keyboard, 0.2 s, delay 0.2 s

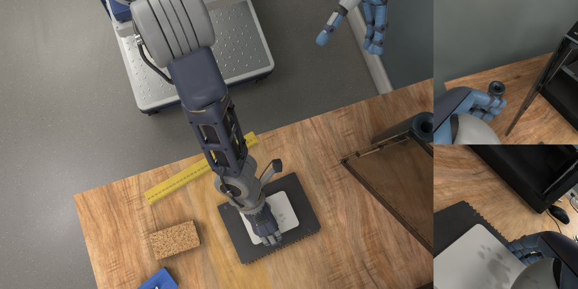R 126 929 -16, 17 99 3, 40 -4 -92, 81, tips 13 -14 102, 17 90 103, 3 90 105, -10 90 102. L 202 538 247, -18 53 -83, -93 -35 -2, 81, tips 13 10 103, 18 -89 104, 3 -89 105, -11 -90 102. Camera 953, 0 99 17, 100 0 0

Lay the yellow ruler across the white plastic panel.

R> a2 r13 w1 index 0 -1 1
